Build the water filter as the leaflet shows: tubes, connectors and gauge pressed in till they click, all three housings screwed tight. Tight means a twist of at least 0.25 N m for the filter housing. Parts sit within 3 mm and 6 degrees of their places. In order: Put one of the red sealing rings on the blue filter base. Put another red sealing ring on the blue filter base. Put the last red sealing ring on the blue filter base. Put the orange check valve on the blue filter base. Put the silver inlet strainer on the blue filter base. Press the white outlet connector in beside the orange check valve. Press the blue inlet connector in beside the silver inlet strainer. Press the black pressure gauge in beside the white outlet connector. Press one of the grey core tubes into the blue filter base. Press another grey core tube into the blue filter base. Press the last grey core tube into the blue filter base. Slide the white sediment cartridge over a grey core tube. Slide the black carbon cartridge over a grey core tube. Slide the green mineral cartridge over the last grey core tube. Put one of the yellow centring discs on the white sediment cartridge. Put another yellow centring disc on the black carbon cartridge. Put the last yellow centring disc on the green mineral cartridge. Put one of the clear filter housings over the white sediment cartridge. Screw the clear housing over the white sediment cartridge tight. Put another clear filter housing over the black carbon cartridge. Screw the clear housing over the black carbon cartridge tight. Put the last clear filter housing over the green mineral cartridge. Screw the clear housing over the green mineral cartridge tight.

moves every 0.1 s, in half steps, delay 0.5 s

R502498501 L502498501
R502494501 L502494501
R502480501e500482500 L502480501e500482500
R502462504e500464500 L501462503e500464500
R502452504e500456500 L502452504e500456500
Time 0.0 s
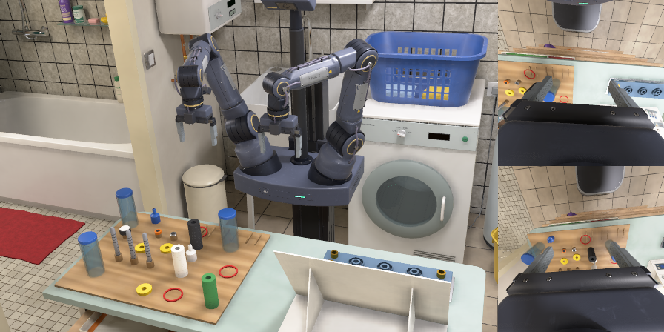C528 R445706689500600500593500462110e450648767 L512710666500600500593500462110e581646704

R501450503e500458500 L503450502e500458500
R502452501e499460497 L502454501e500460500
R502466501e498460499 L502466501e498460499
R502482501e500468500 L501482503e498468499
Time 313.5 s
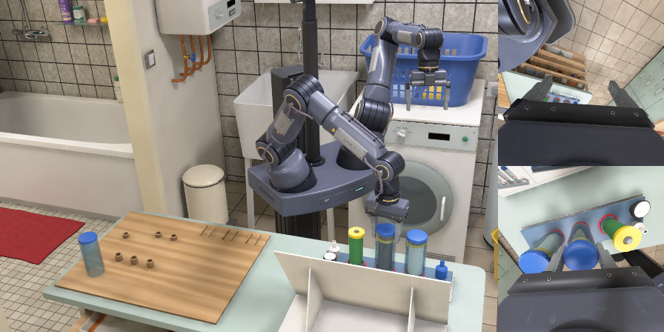C528 R583747594500600500420500560057e530650638 L638697704498598480599500489110e622652791

R496502502500606500500
R496502502500602500500
R496502502500602500500
R496502502500604500500
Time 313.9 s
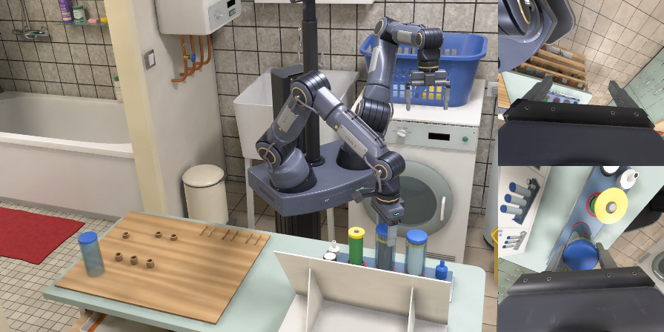C528 R583747594500600500494500600057e537648643 L638697704498598480599500489110e622652791

R496502502500604500500e535504523
R496502502500602500500
R496502502500604500500
R496502502500604500500
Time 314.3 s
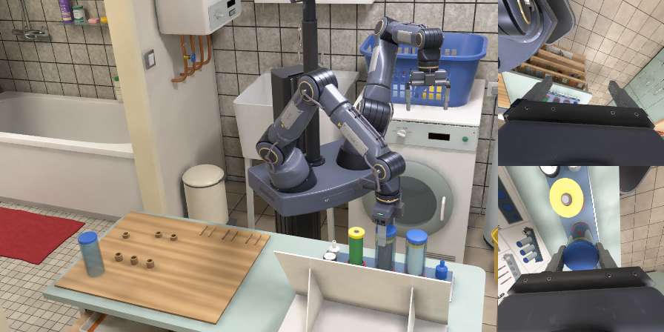C528 R583747594500600500559500581057e541648647 L638697704498598480599500489110e622652791

R496502502500604500500
R496502502500602500500
R498502503500602500500e538514523
R496502502500604500500
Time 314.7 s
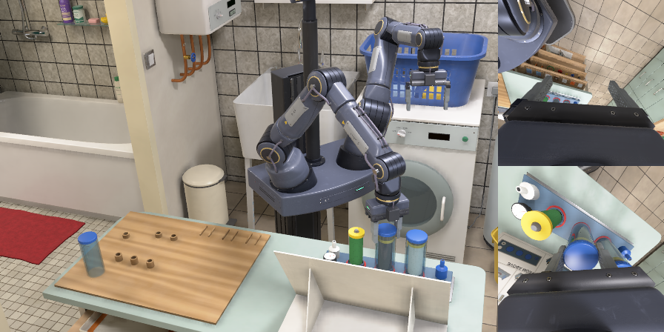C528 R583747594500600500600500506057e549648652 L638697704498598480599500489110e622652791

R496502502500604500500
R496502502500602500500
R496502502500604500500
R497502501500604500500
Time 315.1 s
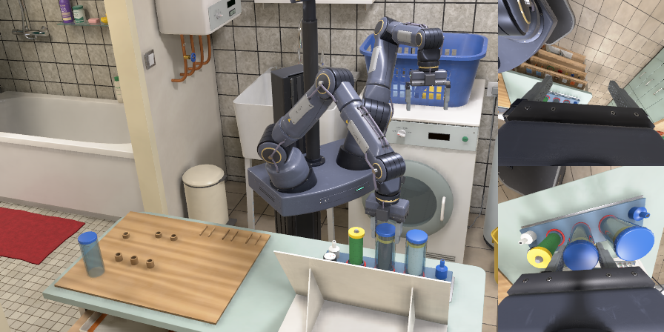C528 R583747594500600500576500435057e556650657 L638697704498598480599500489110e622652791

R497502501500604500500e537528520
R496502502500604500500
R496502502500602500500
R496502502500602500500
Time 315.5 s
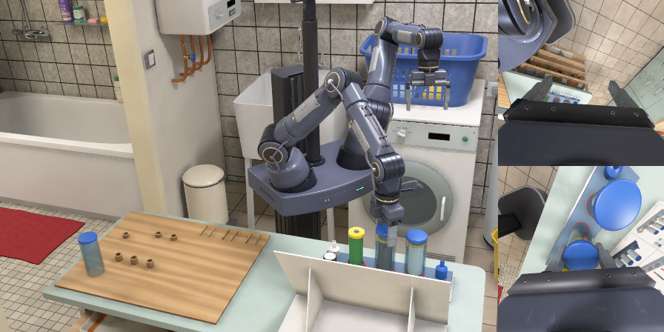C528 R583747594500600500517500402057e561653660 L638697704498598480599500489110e622652791

R496502502500598500500
R497502501500562500500
hold
R497502501500504500500
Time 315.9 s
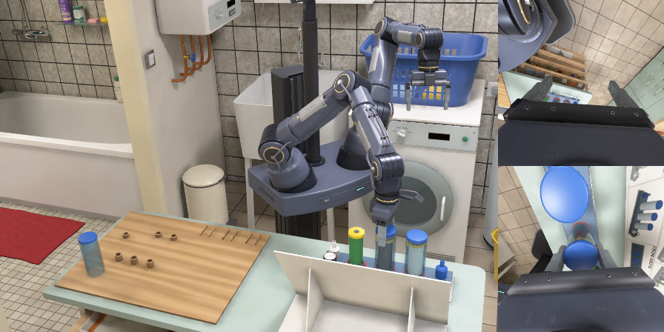C528 R583747594500600500443500418057e568658665 L638697704498598480599500489110e622652791

hold
hold
R496502502500500500515
R496502502500500500513
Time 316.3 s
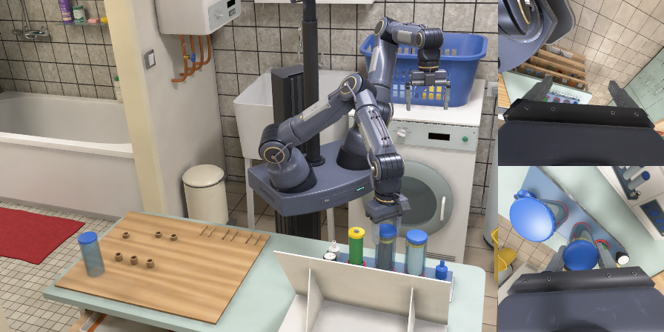C528 R583747594500600500408500460057e573662667 L638697704498598480599500489110e622652791

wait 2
R497502501
hold
R499498502500492500500
R496498502500456500500
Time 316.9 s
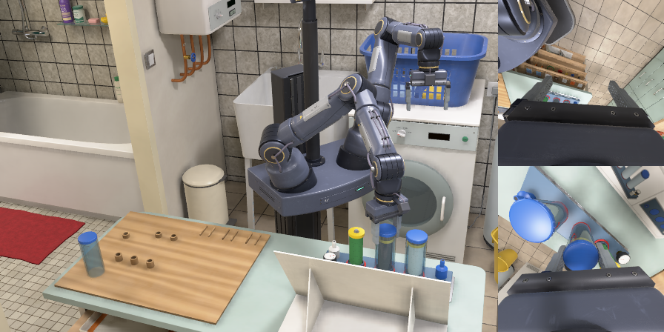C528 R583747594500600500408500461059e573662667 L638697704498598480599500489110e622652791

R496498502500416500500e481482489
R496500499500398500500
R498500499501392498500
R498498499501392498500
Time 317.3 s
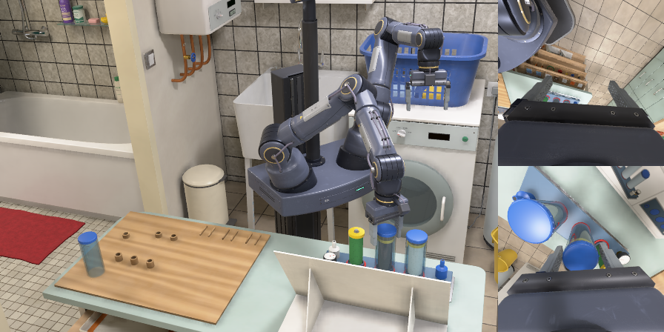C528 R583748594500600500409500459070e573662667 L638697704498598480599500489110e622652791

R497498501500392500500e472478484
R496498502498394499500
R496498502500396500500
R497498501500394500500
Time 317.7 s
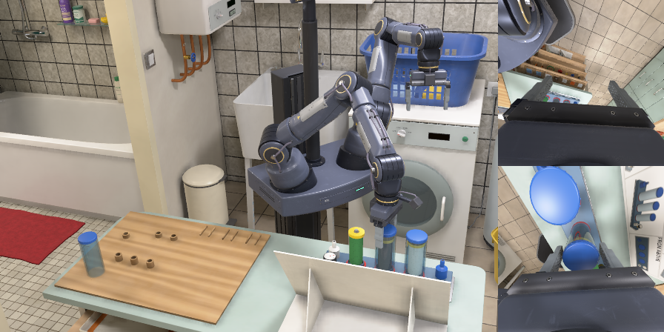C528 R583748594500600500458500409070e567657664 L638697704498598480599500489110e622652791

R499498502500396500500
R497498501500392500500e470488480
R497498501501394498500
R499498502501396498500
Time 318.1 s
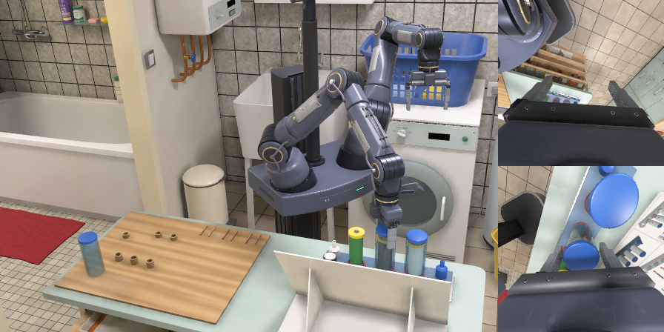C528 R582748594500600500538500407070e560653660 L638697704498598480599500489110e622652791

R497498501500394500500
R497498501500396500500
R497498501500396500500
R497498501500394500500e473498482
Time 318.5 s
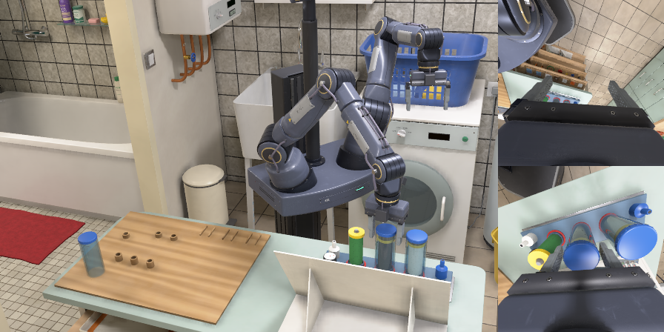C528 R582748594500600500589500454070e555650656 L638697704498598480599500489110e622652791

R498500503500394500500
R498500503500392500500
R499498502501392498500
R497498501501394498500
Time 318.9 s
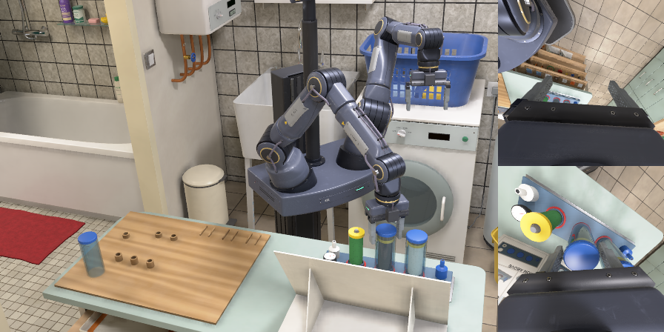C528 R583748594500600500591500542070e546648650 L638697704498598480599500489110e622652791

R497498501500394500500
R497498501500394500500e479502484
R497498501498394499500
R499500502498396499500
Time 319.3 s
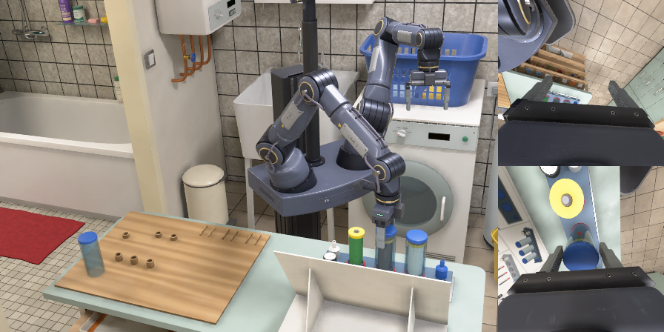C528 R583748594500600500531500595070e539648645 L638697704498598480599500489110e622652791

R499500502500394500500
R497498501500394500500
R497498501500396500500
R498500503500396500500
